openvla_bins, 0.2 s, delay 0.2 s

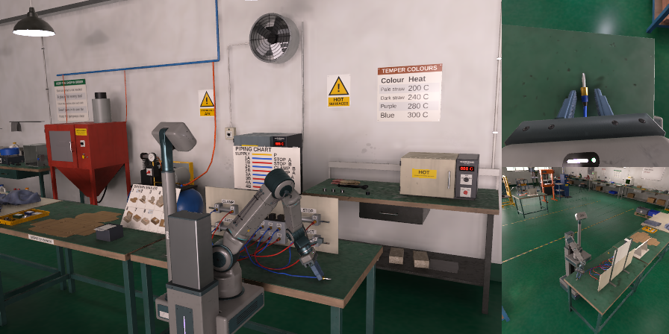R 313 489 1873, 50 86 -2, -30 15 -94, 34. Base. Camera 1625, -3 -99 -16

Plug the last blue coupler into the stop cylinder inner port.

128 128 128 128 128 128 80 128 128 128
